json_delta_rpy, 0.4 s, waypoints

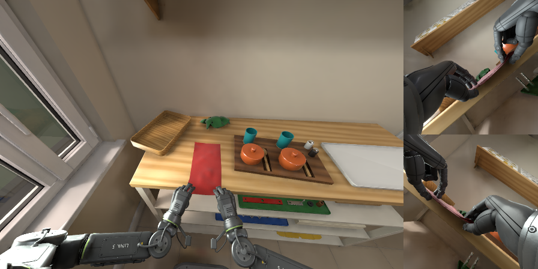R 393 -38 864, 78 25 -58, 55 18 82, 4, tips 13 30 105, 20 45 106, 6 47 106, -9 34 56, -18 33 50. L 395 68 862, 78 -25 -58, -55 18 -82, 9, tips 13 -29 105, 20 -50 106, 5 -51 106, -8 -34 55, -18 -33 50. Base. Head 4 42. Camera 135 6 1417, 74 5 -67, 7 -100 0

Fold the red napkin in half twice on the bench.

{"right": {"position": {"x": -0.6, "y": -1.1, "z": 0.5}, "grip": 0.00, "thumb": {"thumb_x": -0.1, "thumb_y": 7.2, "thumb_z": -0.5}, "index": {"index_x": -0.5, "index_y": -7.3, "index_z": -2.0}, "middle": {"middle_x": -0.6, "middle_y": -8.6, "middle_z": -0.4}, "ring": {"ring_x": 0.0, "ring_y": 0.0, "ring_z": 0.1}, "little": {"little_x": 0.1, "little_y": 0.0, "little_z": 0.2}}, "left": {"position": {"x": -1.3, "y": -1.6, "z": 2.6}, "grip": 0.00, "thumb": {"thumb_x": 0.1, "thumb_y": -6.7, "thumb_z": -0.8}, "index": {"index_x": 0.6, "index_y": 10.2, "index_z": -2.0}, "middle": {"middle_x": 0.0, "middle_y": 9.2, "middle_z": -0.7}, "ring": {"ring_x": -0.1, "ring_y": 0.5, "ring_z": 0.0}, "little": {"little_x": 0.2, "little_y": 0.0, "little_z": 0.1}}, "base": {"forward": 0.1, "left": 0.0, "turn_left": 0.0}}
